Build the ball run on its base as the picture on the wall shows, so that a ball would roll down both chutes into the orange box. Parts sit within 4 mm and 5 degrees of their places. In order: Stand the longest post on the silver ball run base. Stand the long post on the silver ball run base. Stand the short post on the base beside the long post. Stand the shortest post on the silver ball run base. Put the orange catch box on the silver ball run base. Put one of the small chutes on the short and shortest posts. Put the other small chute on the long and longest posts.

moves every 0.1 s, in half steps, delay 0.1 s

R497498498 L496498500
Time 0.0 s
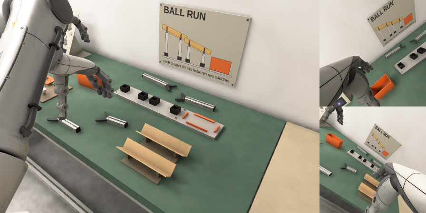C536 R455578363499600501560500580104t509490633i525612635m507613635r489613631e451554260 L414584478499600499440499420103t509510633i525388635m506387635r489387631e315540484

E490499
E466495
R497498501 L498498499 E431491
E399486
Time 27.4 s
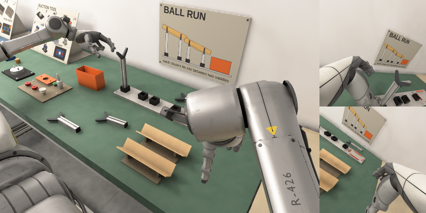C536 R535601339499600500560500580104t509490633i525612635m507613635r489613631e531576236 L440600497566560455443500418069t512492634i525406635m507406635r489456571e321596455

L452480519518502527500
L451480518519500528500
L451480515519500528500
L453482514519502528500
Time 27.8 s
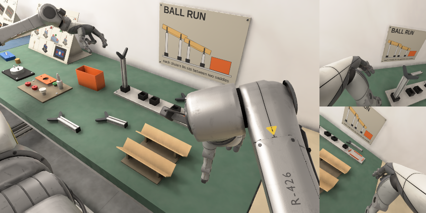C536 R535601339499600500560500580104t509490633i525612635m507613635r489613631e531576236 L429597501552577463443500418069t512492634i525406635m507406635r489456571e318585455

L454486512519502528500
L454488510518500527500
L458488504518500527500
L460488500518502527500
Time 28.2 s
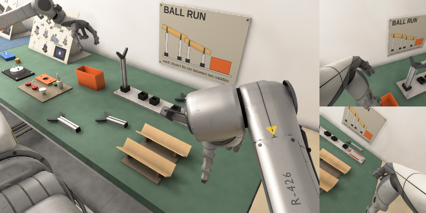C536 R535601339499600500560500580104t509490633i525612635m507613635r489613631e531576236 L419595505536590474442500418069t512492634i525406635m507406635r489456571e316576453

L463490498517502525500
L468490494515500523500
L471492492515500523500
L473494488515502523500
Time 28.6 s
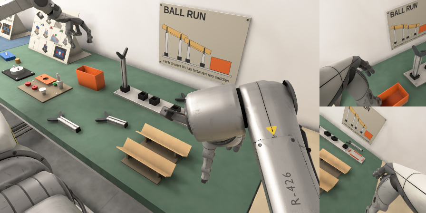C536 R535601339499600500560500580104t509490633i525612635m507613635r489613631e531576236 L411593505519597485442499418069t512492634i525406635m507406635r489456571e314570452

L476494488513502520500
L479496489512500519500
L483498488511500517500
L487498487511500514500
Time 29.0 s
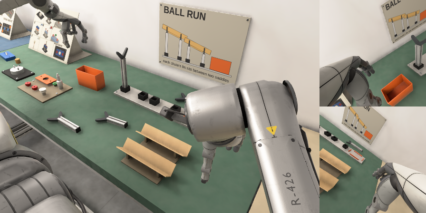C536 R535601339499600500560500580104t509490633i525612635m507613635r489613631e531576236 L406593503505600494442499419069t512492634i525406635m507406635r489456571e313565450

L492496489508500511500
L495496494
hold
hold
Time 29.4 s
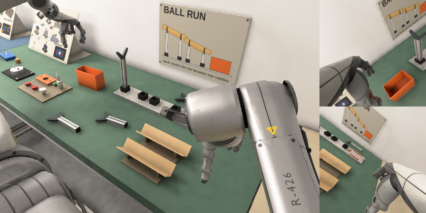C536 R535601339499600500560500580104t509490633i525612635m507613635r489613631e531576236 L405592502499600499442499419069t512492634i525406635m507406635r489456571e312564450

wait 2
Rr500491501
Rr499460495
Ri501500500r500434467
Rr500445446
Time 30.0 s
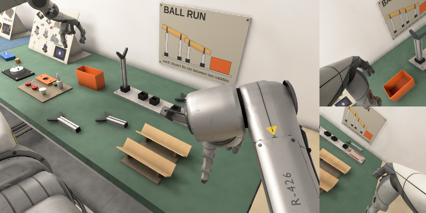C536 R535601339499600500560500580104t509490633i525612635m507613635r488598632e531576236 L405593502499600499442499419069t512492634i525406635m507406635r489456571e312564450

Rr502474452
Rr501497473
Rr501500491
Rr500500495
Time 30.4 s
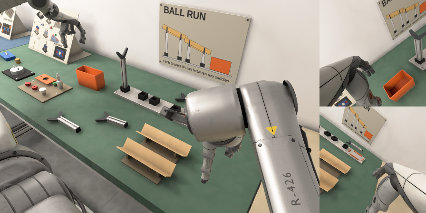C536 R535601339499600500560500580104t509490633i526612635m507613635r489544576e531576236 L405593502499600499442499419069t512492634i525406635m507406635r489456571e312564450

hold
R503500500501502502500
R508502504504502505500
R514502509505504506500e508516507
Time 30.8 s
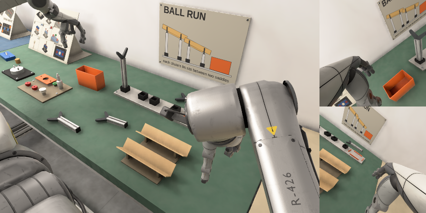C536 R535601339499600501561500579104t509490633i526612635m507613635r489544571e531576236 L405593502499600499442499419069t512492634i525406635m507406635r489456571e312564450

R521506514509506508500e510528513
R529510521510508510500e512534516 L499498498e503496500
R533514527511508514500e516540521
R537516535513508517500e519546531
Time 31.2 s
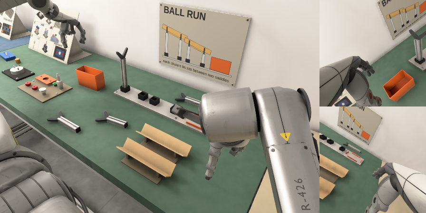C536 R539603342493600506564500577104t509490633i526612635m507613635r489544571e533581238 L405593502499600499442498419069t512492634i525406635m507406635r489456571e312564450

R537524545515508519500e522554539
R537528555513508520500e526554551
R534534567511506522500e529556561
R532538581511506522500
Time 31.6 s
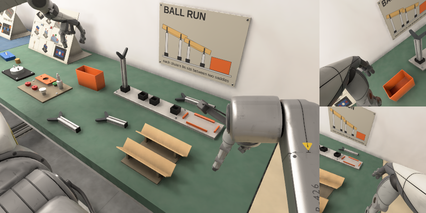C536 R547607352479597515568503573104t509490633i526612635m507613635r489544571e537591246 L405593502499600499442499419069t512492634i525406635m507406635r489456571e312563449

R523544596510504520500
R514546610507500520500
R503546623505498519500e532542614
R491548633502496516500e529528624
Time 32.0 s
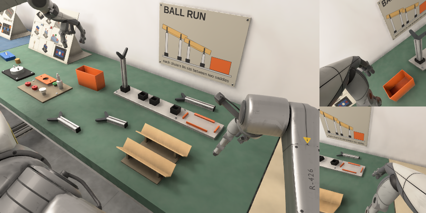C536 R552616372465591521568510573104t509490633i526612635m507613635r489544571e544601263 L405592502499600499442499419069t512492634i525406635m507406635r489456571e312562449

R476546639498494511500e525512632
R464540644495492506500e518498639
R456536644492490499500e510482646
R450532642490490493500e503468646
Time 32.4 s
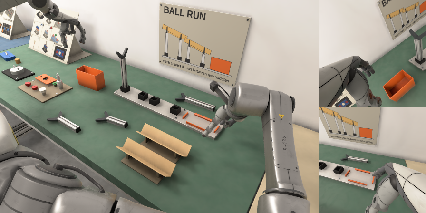C536 R548626400455588516563519575104t509490633i526612635m507613635r489544571e549604290 L405592502499600499442499419069t512492634i525406635m507406635r489456571e312563449

R446526634489490488500e495456642
R448518623489490483500e486446637
R454508611489490476500e477436631
R462502599490492470500e469428621
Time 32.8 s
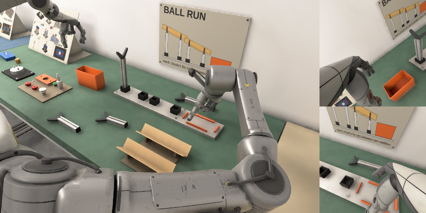C536 R538632428459591504558522578104t509490633i526612635m507613635r489544571e549595320 L405593502499600499442498419069t512492634i525406635m507406635r489456571e312563449

R472496585489492466500e462424612
R483488571488492461500e458420597 Le506504505
R494482555487490457500e454422588
R506478541489490456500e455428572 Le506510505
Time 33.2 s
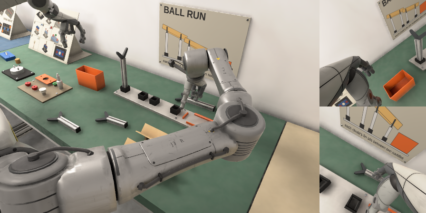C536 R533632446481598493557517580104t509490633i526612635m507613635r489544571e542579342 L404592502499600499442499419069t512492634i525406635m507406635r489456571e312562449

R514468532489490456500e456430558
R520464523491492459500e459436549
R521466517492494463500
R520466513494496469500e465458534
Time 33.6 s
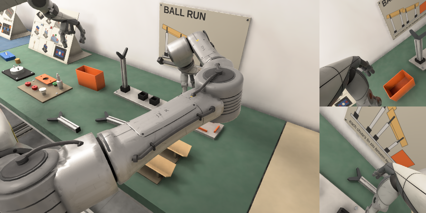C536 R536627453511598484555507583104t509490633i526612635m507613635r489544571e533565354 L404592502499600499442499419069t512492634i525406635m507406635r489456571e312562449

R516470511495498476500
R512476506497498482500
R506484501499498488500
hold
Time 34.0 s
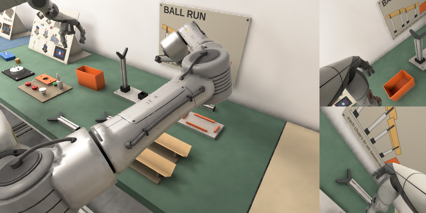C536 R541621456529594480554501584104t509490633i526612635m507613635r489544571e528557359 L404593502499600499442499419069t512492634i525406635m507406635r489456571e312563449

R500498497
hold
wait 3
R501496494
hold
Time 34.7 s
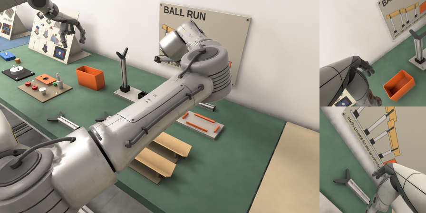C536 R541620456531593480554500584104t509490633i526612635m507613635r489544571e528557360 L404593502499600499442499419069t512492634i525406635m507406635r489456571e312563449

R501496494
hold
hold
hold
R500506500t501505501i500496501m500497500
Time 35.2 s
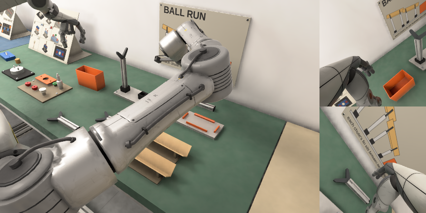C536 R541620456531593480554500584104t509490633i526612635m507613635r489544571e528557359 L404593502499600499442499419069t512492634i525406635m507406635r489456571e312563449

R499514506t501508501i500493501m500493500
R500522510t502511500i500491500m500490500
R498526511t502510500i500490499m500490500
R498530511500500500500t502510500i500490499m500490500
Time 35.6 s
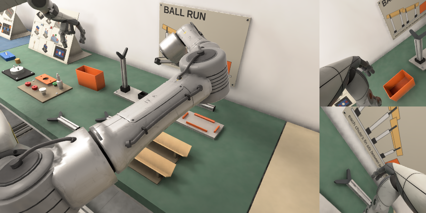C536 R541624458531593480554500584087t510500634i526603636m506604635r489544571e527558361 L404593502499600499442499419069t512492634i525406635m507406635r489456571e312563449

R499532508t502509500i500490500m500490500
R499532506t502510500i500490500m500489500
R501534504t502511500i500490500m500489500
R502534503t502509500i500495500m500489500
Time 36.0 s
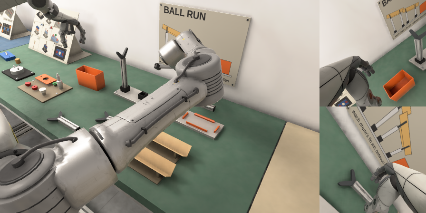C536 R541631460531593480554501584062t512512634i526590635m506591635r489544571e525563364 L404593502499600499442499419069t512492634i525406635m507406635r489456571e312563449

R502534499t500503500i500495500m500495500
R500530497t500502500i500496500m500496500
R500528497t500503500i500497500
R500524497t501516497i499493499m500492498r500500498
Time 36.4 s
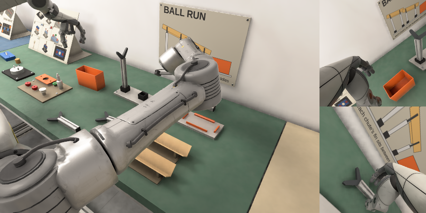C536 R541638460531593480554500584049t513518634i526583635m506583635r489544571e525567365 L404593502499600499442499419069t512492634i525406635m507406635r489456571e312563449

R499520496t500501500i500499500m500499500r500500501
Rr500500501
hold
R500498497
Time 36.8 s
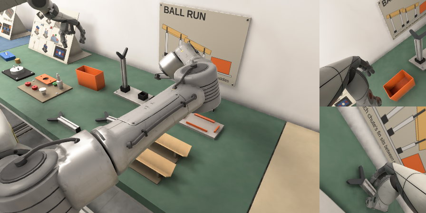C536 R541641460531593480554500584043t514521634i525581635m506581635r489543572e525569365 L404593502499600499442499419069t512492634i525406635m507406635r489456571e312563449

hold
Rt500502500i500499500m500498500
Rt501505500i500496500m500495500
R499500496
Rt501504500i500495500m500495500
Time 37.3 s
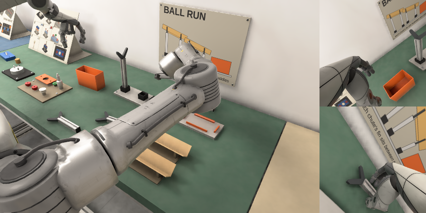C536 R541641460531593480554500584039t514523634i526579635m506578635r489544572e525569365 L404593502499600499442499419069t512492634i525406635m507406635r489456571e312563449

Rt501504500i500496500m500495500
Ri500496500m500495500
Rt501503500i500496500m500495500
Rt501503500i500495500m500495500
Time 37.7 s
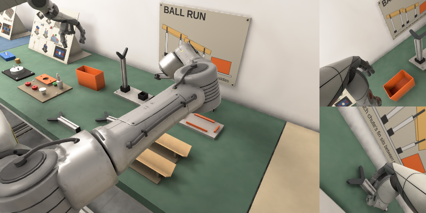C536 R541641460531593480554500584030t515527634i525575635m506572635r489544572e525569365 L404593502499600499442499419069t512492634i525406635m507406635r489456571e312563449

Rt501503500m500495500
Rt501503500i500495500m500495500
Rt501504500i500495500m500495500
Ri500495500m500495500
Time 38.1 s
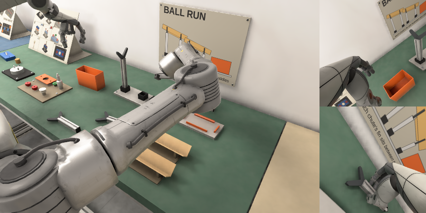C536 R541641460531593480554500584021t515531634i525571635m506566636r489544572e525569365 L404593502499600499442499419069t512492634i525406635m507406635r489456571e312563449

Rt500499500i500495500m500500499
Ri500495500
Ri500495500
Ri500494500
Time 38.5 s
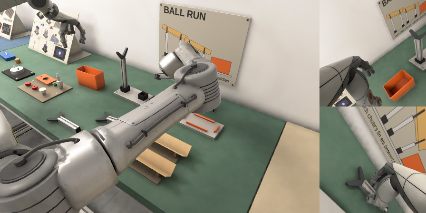C536 R541641460531593480554500584019t515530634i525565636m506566635r489544572e525569365 L404593502499600499442499419069t512492634i525406635m507406635r489456571e312563449

Rt500502500i500499499
R500498497t502517496i499493497m500494498r500500498
R500482497t504532488i498487494m500487494r500500497
R499462498t504534486i497483493m499485493r500500497
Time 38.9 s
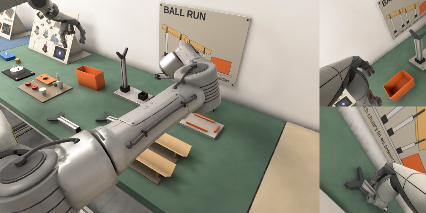C536 R541641460531593480554500584016t516532634i525563635m507565635r489544571e525569365 L404593502499600499442499419069t512492634i525406635m507406635r489456571e312563449

R499450496502500503500t502526490i497486494m499488494r500500497
R499448496505500506500t502525490r500500497
R495450496507502512500t503529488i497483493m500486493r500500497
R488450497511502517500t503533486i497481492m499485492r500501497
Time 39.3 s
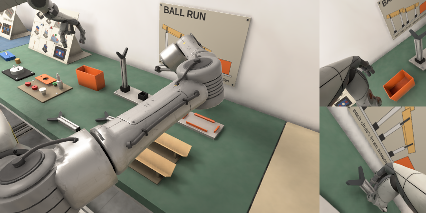C536 R541632460528594482554500584014t516534633i525564635m506564634r489544567e526564363 L404593502499600499442499419069t512492634i525406635m507406635r489456571e312563449

R478448497512500519500t504536483i497480491m499483491r500501497
R472448496515500519500t504536483r500501497
R463448498516502521500t504536484r500501497
R458450497515502523500t503535484i498479491
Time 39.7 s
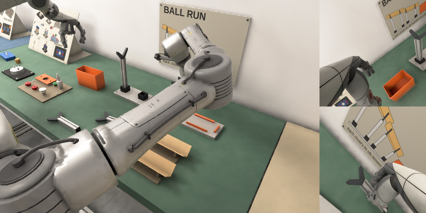C536 R535622461515598491555499584014t516534633i524564635m507564634r489545563e529561359 L404593502499600499442499419069t512492634i525406635m507406635r489456571e312563449

R453454498514500525500t503536484r500501498
R455458497515500523500t503536484r500501499
R458466497517502525500t503536483i495481492
R462472496518502527500t504536483
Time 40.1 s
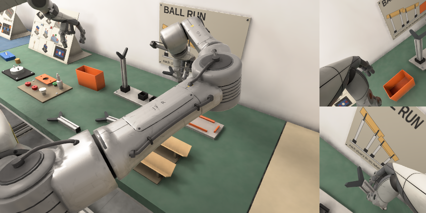C536 R525613461499600502555499583014t516534633i528562635m507564634r489546560e532558354 L404593502499600499442499419069t512492634i525406635m507406635r489456571e312563449

R466476495518502527500t504536483
R466478495518500527500t504536483
R469482496516500528500t504536483
R469482496516502528500t504536483
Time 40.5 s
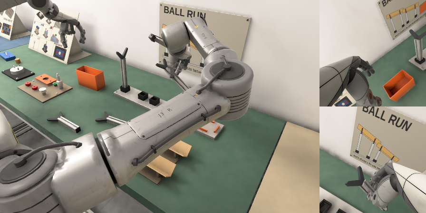C536 R517608462480597514556499583014t516534633i526563635m507564634r489546560e536561349 L404593502499600499442499419069t512492634i525406635m507406635r489456571e312563449

R472482496518502527500t504536483
R470484497518500527500t504536483
R473486498519500528500t504536483
R473488498519502528500t504536483
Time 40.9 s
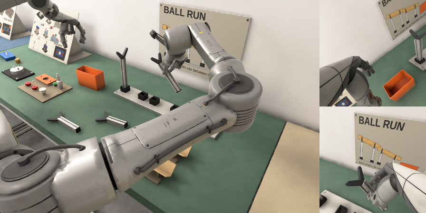C536 R510605462463589526557500582014t516534633i526563635m507564634r489546560e540565345 L404593502499600499442499419069t512492634i525406635m507406635r489456571e312563449

R472492496518502527500t504536483
R469494496517500525500t504536484
R469494496517500525500t504536484
R472494496518502524500t504536483
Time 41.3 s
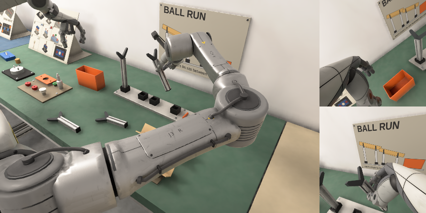C536 R503603463448577537558500582014t516534633i526563635m507564634r489546560e542572341 L404593502499600499442499419069t512492634i525406635m507406635r489456571e312563449

R473498498517502525500t504536483
R473500498515500523500t504536483
R473504498514500522500t504536484e502534496
R473506498516500521500t504536484
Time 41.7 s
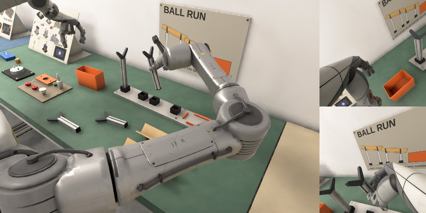C536 R497602463436562545559501581014t516534633i526563635m507564634r489546560e544579338 L404593502499600499442499419069t512492634i525406635m507406635r489456571e312563449

R474508499515502519500t504536484
R476510498513502520500t504536484
R476512498512500519500t504536484
R478514497511500517500t504536484
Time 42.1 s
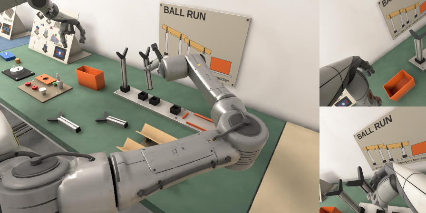C536 R492604464429548551559501581014t516534633i526563635m507564634r489546560e544585337 L404592502499600499442499419069t512492634i525406635m507406635r489456571e312563449

R479512499511500514500t504536484
R480510497510500513500t504536484
R488506497t504536484
R495500496502502503500t504536484
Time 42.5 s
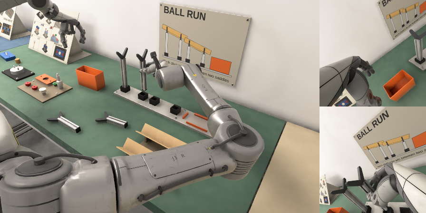C536 R487606464425538554559501581014t516534633i526563635m507564634r489546560e544592336 L404593502499600499442499419069t512492634i525406635m507406635r489456571e312563449

Rt504536484
Rt504536484
Rt504536484
R499502496t504536484
R499508496498500501500t504536484
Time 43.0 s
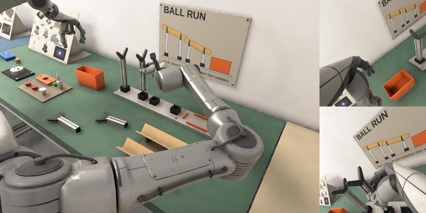C536 R487606464425537555560501580014t516534633i526563635m507564634r489546560e544593336 L404593502499600499442499419069t512492634i525406635m507406635r489456571e312563449

R499512496498502501500t504536484
R499512496t504536484
R499510496498502501500t504536484
R499508496498502501500t504536484
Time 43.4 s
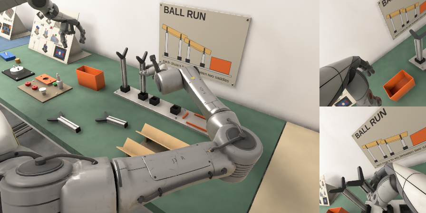C536 R487609464425537555560502580014t516534633i526563635m507564634r489546560e543595336 L404593502499600499442499419069t512492634i525406635m507406635r489456571e312563449

Rt504536484m498482491
Rt504536484
Rt504536484
Rt504536483m501483491
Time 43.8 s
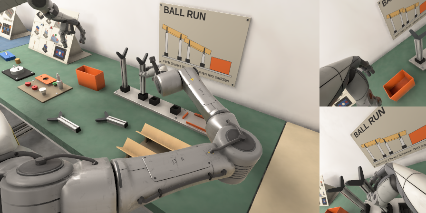C536 R487610464426537556561503579014t516534633i526563635m504564634r489546560e543596336 L404593502499600499442499419069t512492634i525406635m507406635r489456571e312563449

Rt504536483
R499498498t504536483i496480491
R500498500t504536483
R500498500t503536483
